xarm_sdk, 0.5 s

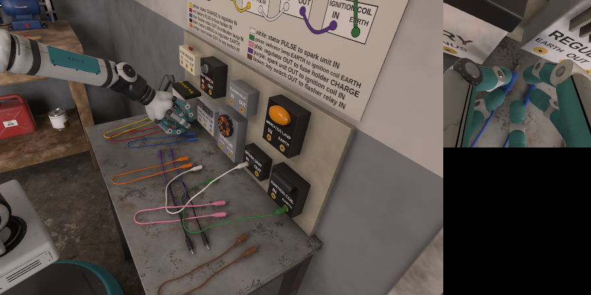R 646 -46 51, 62 -33 -71, -63 -74 -22, 29, tips 0 -23 146, 23 -7 146, 13 18 146, -13 18 146, -21 -7 146. Base. Camera 145 -693 553, 59 55 -59, 71 -70 5
arm.set_servo_cartesian([645.6, -45.9, 51.1, -163.0, -42.0, -52.1])
arm.set_gripper_position(155)
arm.move_thumb(0.0, -23.2, 146.1)
arm.move_index(22.7, -7.4, 146.2)
arm.move_middle(13.0, 17.7, 146.2)
arm.move_ring(-12.9, 17.8, 146.3)
arm.move_little(-21.2, -7.0, 146.0)
base.move(0.0, 0.0, 0.0)

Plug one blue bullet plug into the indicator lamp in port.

arm.set_servo_cartesian([652.3, -48.7, 42.0, -162.5, -41.8, -51.9])
arm.set_gripper_position(149)
arm.move_thumb(0.0, -21.7, 147.1)
arm.move_index(20.5, -7.2, 146.9)
arm.move_middle(13.0, 17.6, 147.0)
arm.move_ring(-13.1, 17.7, 147.1)
arm.move_little(-21.1, -6.7, 146.9)
